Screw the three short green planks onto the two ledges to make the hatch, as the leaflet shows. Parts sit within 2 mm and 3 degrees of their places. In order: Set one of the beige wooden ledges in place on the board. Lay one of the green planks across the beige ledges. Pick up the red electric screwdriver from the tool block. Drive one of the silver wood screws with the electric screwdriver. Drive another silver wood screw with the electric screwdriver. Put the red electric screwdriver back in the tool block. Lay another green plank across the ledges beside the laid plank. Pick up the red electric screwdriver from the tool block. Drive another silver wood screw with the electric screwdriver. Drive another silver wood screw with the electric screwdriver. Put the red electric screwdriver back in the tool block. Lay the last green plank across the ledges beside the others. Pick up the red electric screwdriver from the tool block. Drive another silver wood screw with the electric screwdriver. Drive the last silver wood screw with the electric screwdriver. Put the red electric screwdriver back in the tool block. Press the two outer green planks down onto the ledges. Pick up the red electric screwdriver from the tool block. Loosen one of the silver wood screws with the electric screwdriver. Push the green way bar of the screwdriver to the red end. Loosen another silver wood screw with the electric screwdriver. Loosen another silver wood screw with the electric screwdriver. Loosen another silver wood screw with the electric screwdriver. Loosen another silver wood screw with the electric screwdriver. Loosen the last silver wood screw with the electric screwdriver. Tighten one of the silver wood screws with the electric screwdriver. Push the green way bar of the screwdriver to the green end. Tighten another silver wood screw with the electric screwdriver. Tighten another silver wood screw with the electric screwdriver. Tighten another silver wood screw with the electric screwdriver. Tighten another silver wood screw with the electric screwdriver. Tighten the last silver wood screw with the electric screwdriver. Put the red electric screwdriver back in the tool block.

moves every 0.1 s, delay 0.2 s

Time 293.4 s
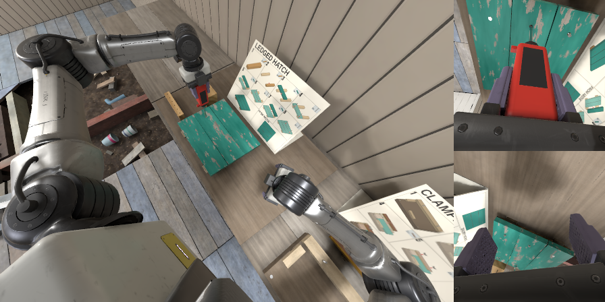C568 R541631277505594533457532416094e600610212 L473618362507599490583500555042e394567336 E541568

L500509499501499500500
L500510499
L500512499
L500513499e501500501
L500514498
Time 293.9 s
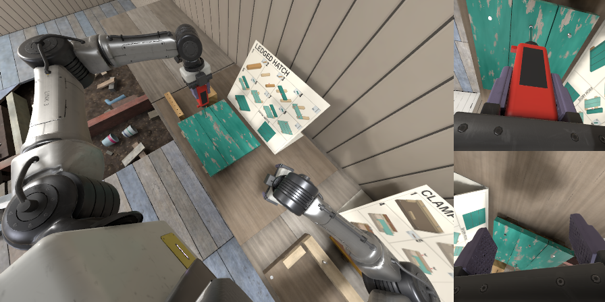C568 R541631277505594533457532416094e600610212 L474618362506599489583501556042e395567336 E541568

L499515498
hold
L499515498
hold
L499515498
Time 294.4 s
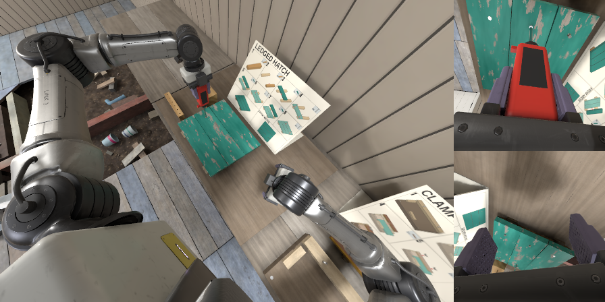C568 R541631277505594533457532416094e600610212 L474618362506599489583501556042e395566336 E541568

L499516498
hold
L499516498
hold
L500516497
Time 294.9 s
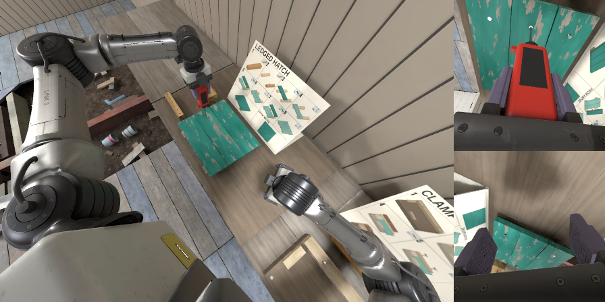C568 R541631277505594533457532416094e600610212 L474619362506599489583501556042e395566336 E541568

hold
hold
hold
hold
hold
hold
